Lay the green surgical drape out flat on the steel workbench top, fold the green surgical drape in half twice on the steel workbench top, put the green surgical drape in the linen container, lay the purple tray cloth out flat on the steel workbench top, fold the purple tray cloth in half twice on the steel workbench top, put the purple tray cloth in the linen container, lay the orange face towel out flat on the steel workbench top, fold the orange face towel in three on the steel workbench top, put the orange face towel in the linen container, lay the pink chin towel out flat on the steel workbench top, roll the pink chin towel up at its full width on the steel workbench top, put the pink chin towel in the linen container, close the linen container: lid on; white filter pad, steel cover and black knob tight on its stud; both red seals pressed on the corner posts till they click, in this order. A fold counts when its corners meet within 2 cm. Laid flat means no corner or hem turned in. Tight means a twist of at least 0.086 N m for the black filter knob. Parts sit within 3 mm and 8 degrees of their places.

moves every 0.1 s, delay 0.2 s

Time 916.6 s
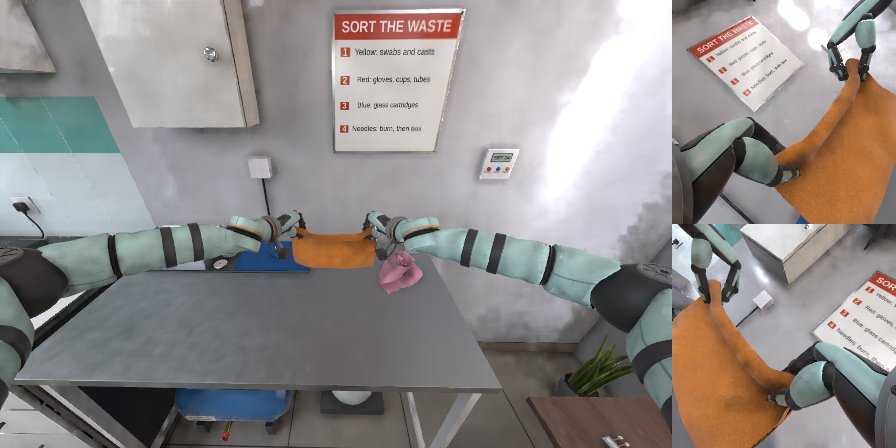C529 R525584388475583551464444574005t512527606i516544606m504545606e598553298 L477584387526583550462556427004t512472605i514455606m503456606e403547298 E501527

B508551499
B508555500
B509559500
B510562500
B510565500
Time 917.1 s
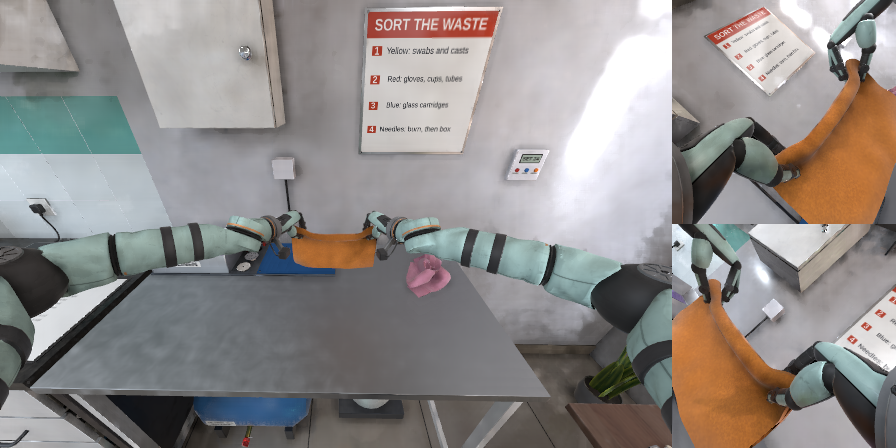C529 R525584388475583551464444574005t512527606i516544606m504545606e598553298 L477584387526583550462556427004t512472605i514455606m503456606e403547298 E501527

B511567500
B511569499
B511570499
B511571500
B511571500
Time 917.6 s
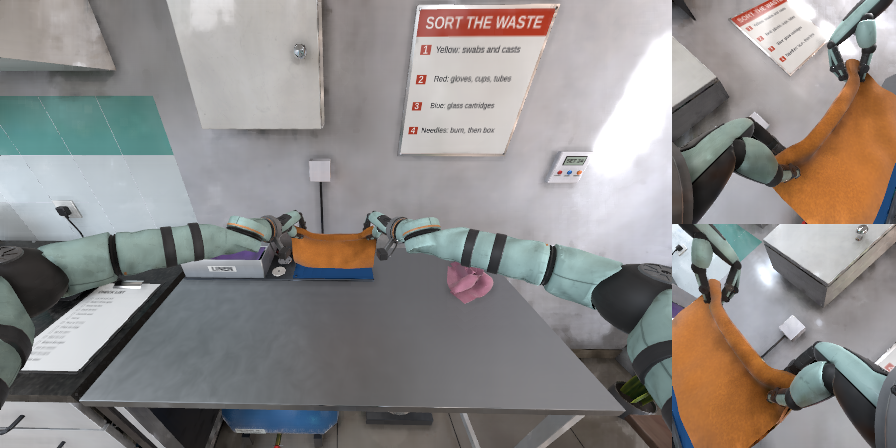C529 R525583388475583551464444574005t512527606i516544606m504545606e599553298 L477584387526583550462556427004t512472605i514455606m503456606e404547298 E501527

B511570500
B511569500
B511567499
B511565499
B510563500
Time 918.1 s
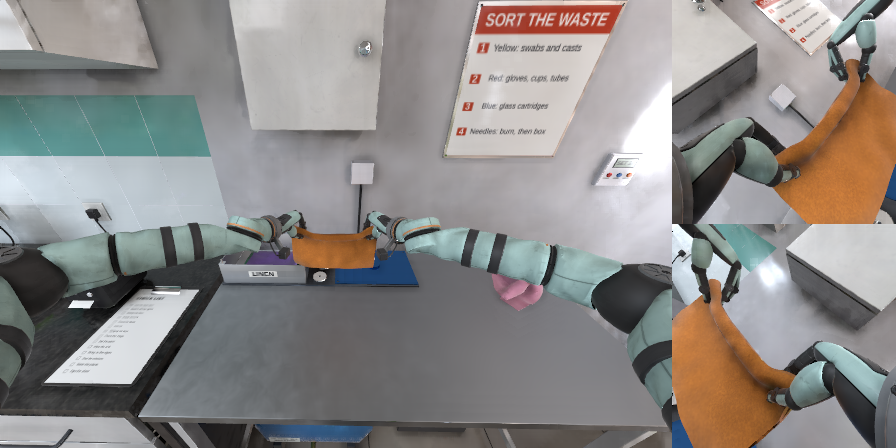C529 R525583388475583551464444574005t512527606i516544606m504545606e600553298 L477584387526583550462556427004t512472605i514455606m503456606e404547298 E501527

B509559500
B509555500
B508551500
B507546499
B506541499
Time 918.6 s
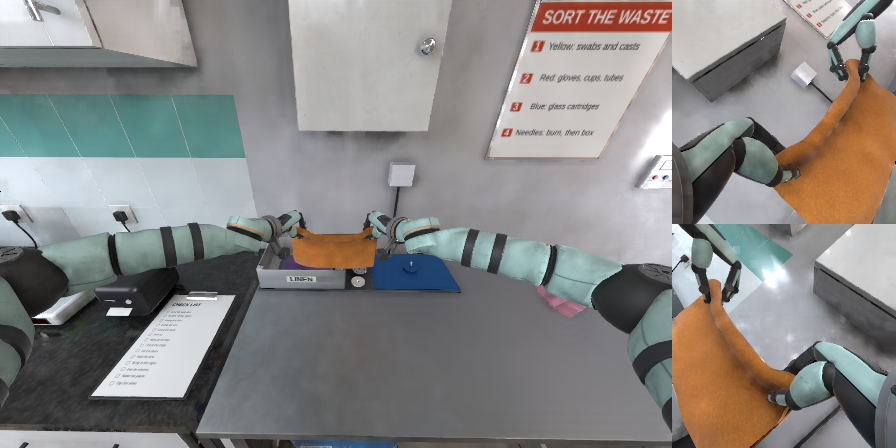C529 R525583388475583551464444574005t512527606i516544606m504545606e600553298 L477584387527582550462557427004t512472605i514455606m503456606e405547298 E501527

B506535500
B505530500
B504524500
B503518500
B502511500
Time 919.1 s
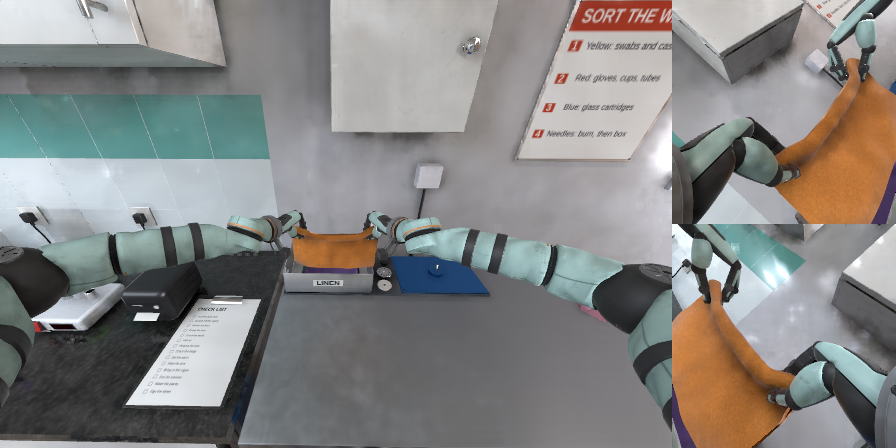C529 R526583388475583551464444574005t512527606i516544606m504545606e599553298 L477584387527583550462556427004t512472605i514455606m503456606e404547298 E501527

B500505500
hold
hold
hold
hold
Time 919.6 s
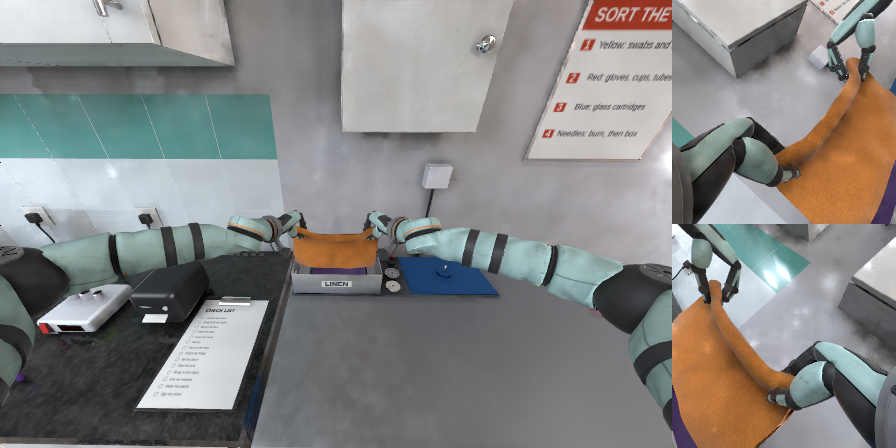C529 R526583388475583551464444574005t512527606i516544606m504545606e600553298 L478584386526583550462556427004t512472605i514455606m503456606e405547298 E501527

hold
hold
hold
hold
R501498498 L501498498
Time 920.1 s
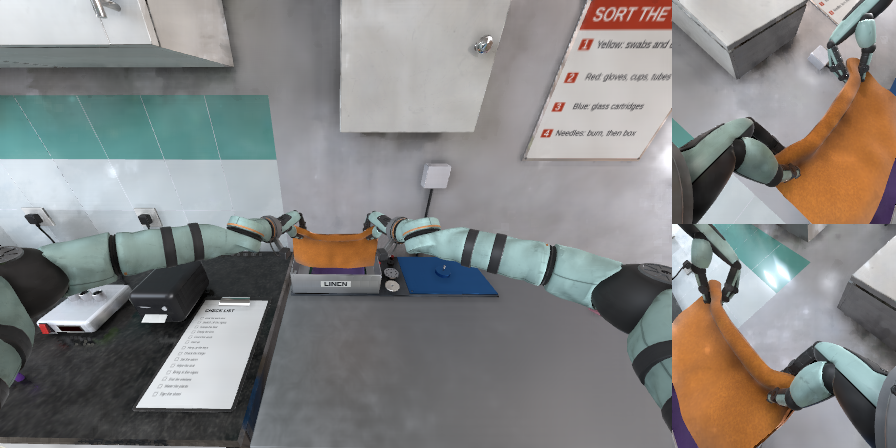C529 R525583388475583551464444574005t512527606i516544606m504545606e599553298 L477584387526583550462556427004t512472605i514455606m503456606e404547298 E501527

hold
hold
hold
hold
hold
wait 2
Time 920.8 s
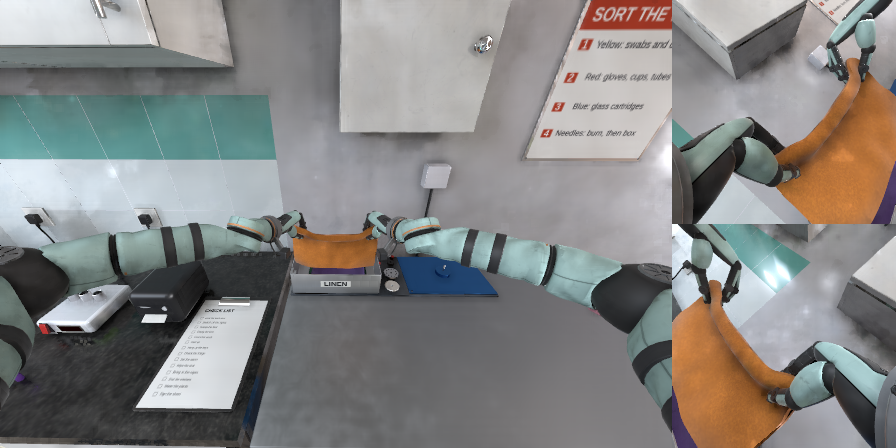C529 R525583388475583551464444574005t512527606i516544606m504545606e599553298 L477584387526583550462556427004t512472605i514455606m503456606e404547298 E501527

Re499501501 Le501501501
Re500502502 L500497499e501501501
R500497499
Re500502502 Le500502501
Re501503502 Le499502501
Re502505502 Le499504502
R501496498e501504502 L499496498e499503501
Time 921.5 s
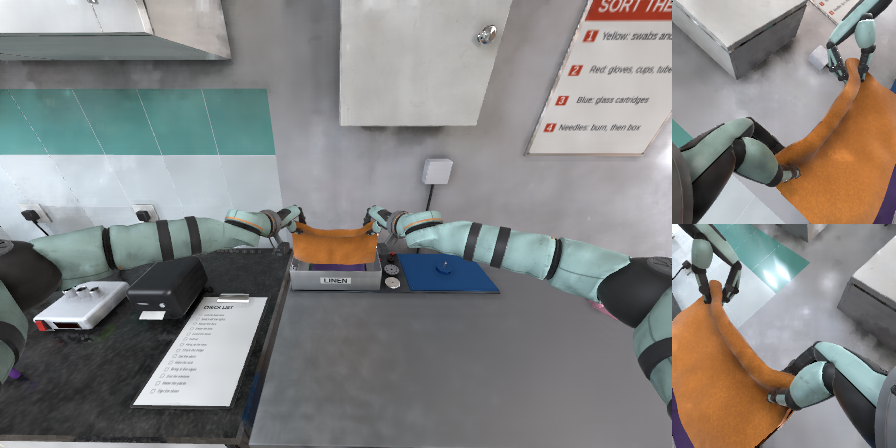C530 R525579387475583551464444574005t512527606i516544606m504545606e599550297 L477580386526583550462556427004t512472605i514455606m503456606e404544297 E501527

Re501504502 Le499503501
Re501505503 Le500503502
Re501508504 Le500506502
Re502508503 L500497499e500505501
Re501507503 Le500506501
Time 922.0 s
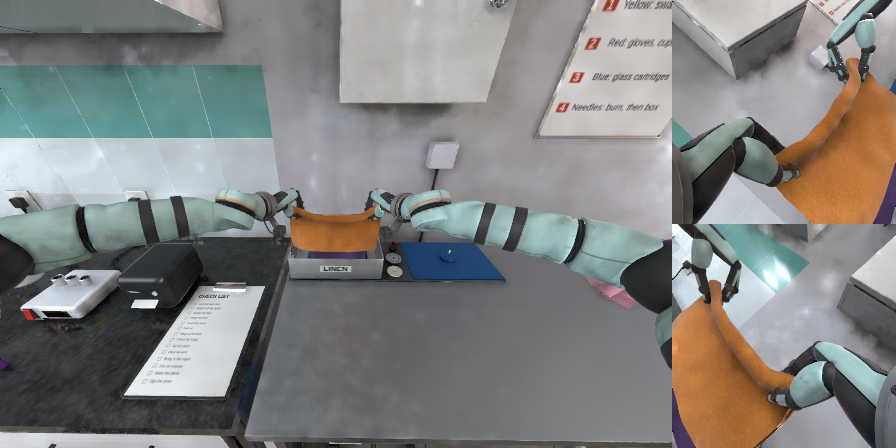C531 R525569383475583551464444574005t512527606i516544606m504545606e601543295 L477570381526583550462556427004t512472605i514455606m503456606e403537294 E501527

Re501507503 Le500507501
Re501508503 Le500507501
Re501510504 Le500509502
Re501510504 Le500509502
Re500510504 Le500509502
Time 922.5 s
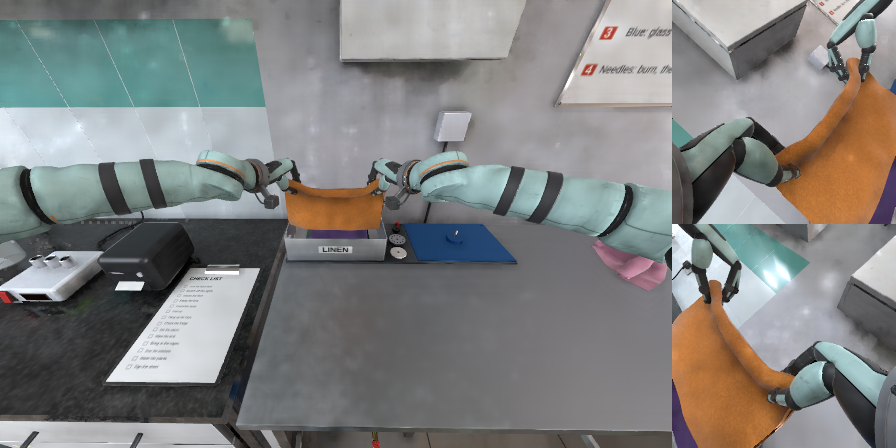C534 R525556376475583551464444574005t512527606i516544606m504545606e602534289 L477556375526583550462556427004t512472605i514455606m503456606e402526287 E501527

Re500509503 Le500509502
Re500509503 Le500509502
R500498498e500510504 Le501509502
Re500512504 Le501512503
Re500514505 L500499499e500515503
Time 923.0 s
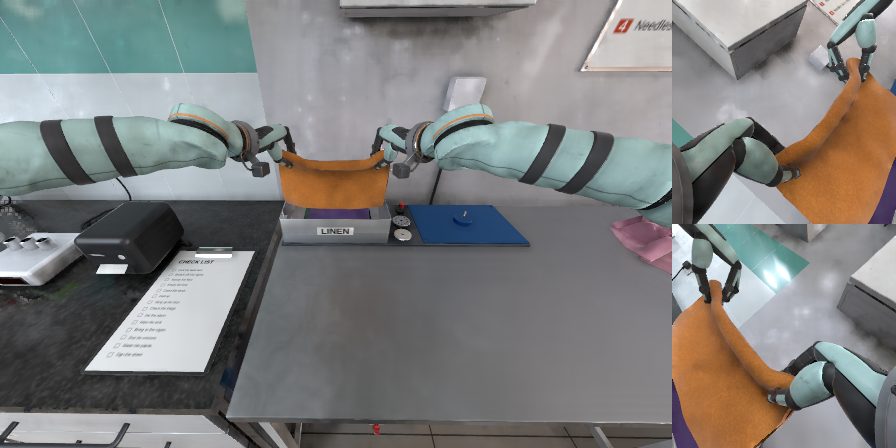C537 R525543370475583551464444574005t512527606i516544606m504545606e603527284 L477544369526583550462556427004t512472605i514455606m503456606e401519281 E501527

Re500514505 Le500515503
R500498498e500513505 L500498498e500514504
R500498498e499511504 Le501511504
Re499509504 L500498498e501509503
R501500498e499509504 Le501510504
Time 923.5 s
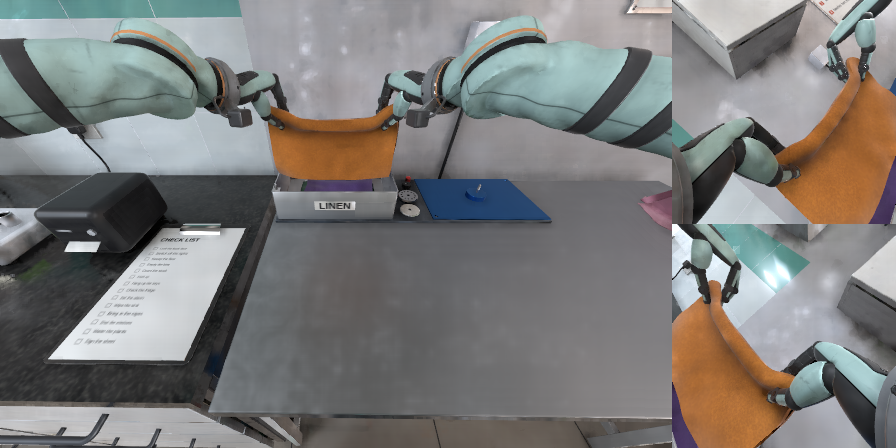C541 R525529362475583551464444574005t512527606i516544606m504545606e603519278 L477529360526583550462556427004t512472605i514455606m503456606e400511274 E501527

R501500499e499507503 L500499499
Re499506503
R500500500 L500500499
hold
hold
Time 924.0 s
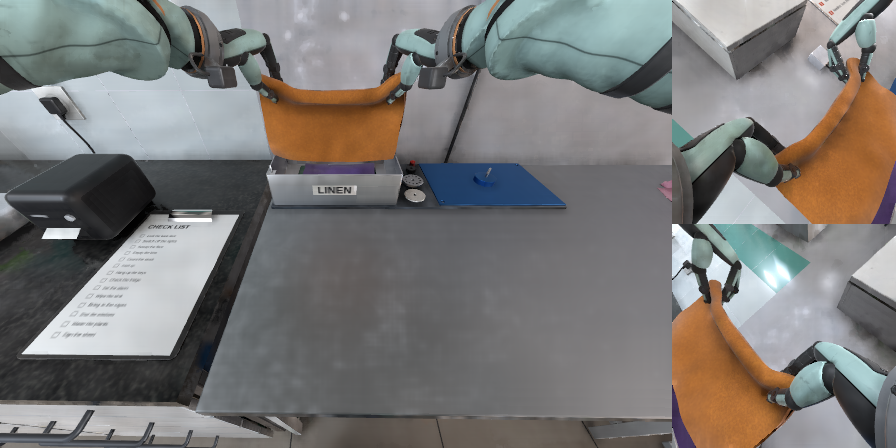C543 R525521357475583551464444574005t512527606i516544606m504545606e603515275 L477521356526583550462556427004t512472605i514455606m503456606e400508270 E501527

hold
hold
hold
hold
hold
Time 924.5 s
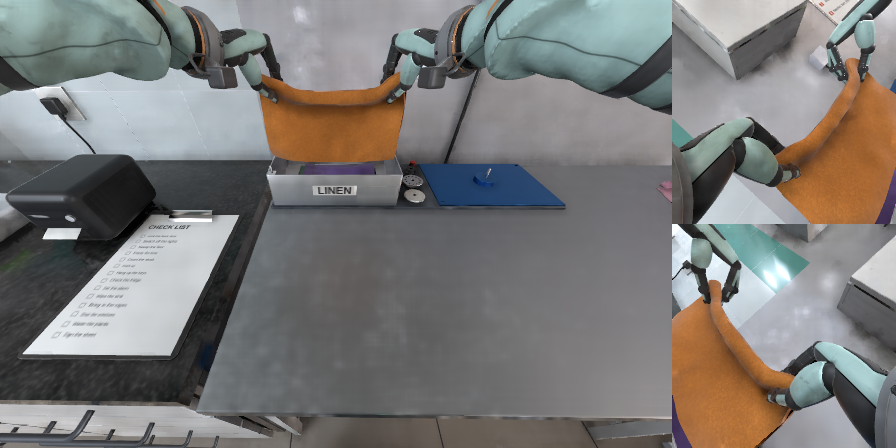C543 R525521358475583551464444574005t512527606i516544606m504545606e603515275 L477522356526583550462556427004t512472605i514455606m503456606e400508271 E501527

hold
hold
hold
hold
hold
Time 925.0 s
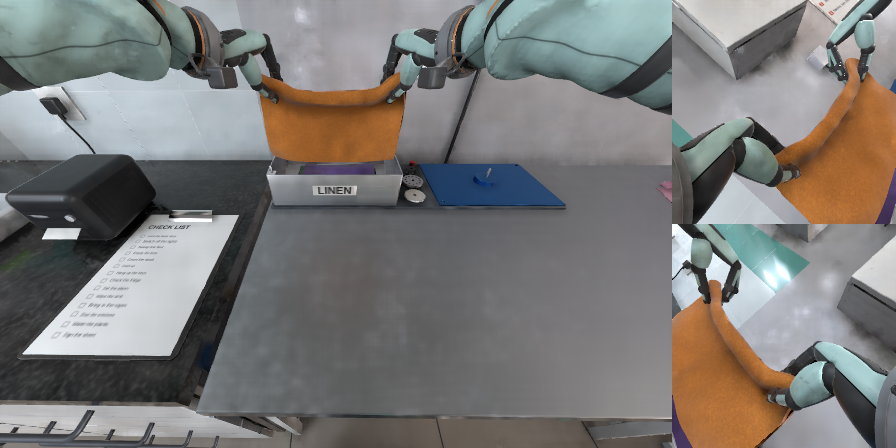C543 R525521358475583551464444574005t512527606i516544606m504545606e603515275 L477522356526583550462556427004t512472605i514455606m503456606e400508271 E501527

hold
hold
hold
hold
hold
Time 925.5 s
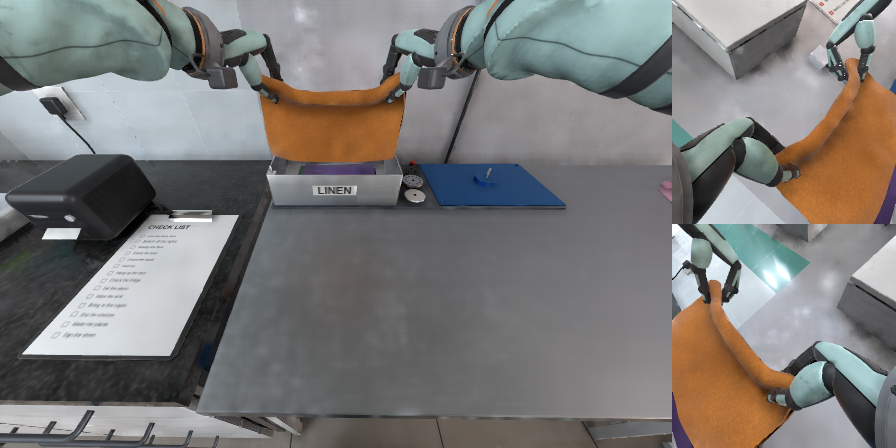C543 R525522358475583551464444574005t512527606i516544606m504545606e603515275 L477522356526583550462556427004t512472605i514455606m503456606e400508271 E501527

hold
hold
hold
hold
hold
